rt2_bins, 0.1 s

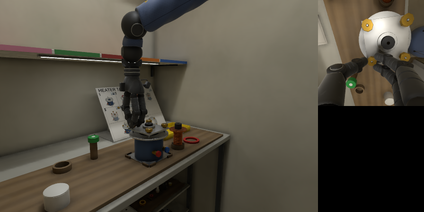R 924 -154 157, 0 0 -100, -98 17 0, 14, tips 0 -19 176, 15 17 177, -15 16 177. Base. Camera 369 310 344, 66 -73 -17, -74 -67 1

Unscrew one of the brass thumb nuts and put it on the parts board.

0 128 128 128 128 128 169 254 128 128 128 128 128 128 128 128 128 128 128 128
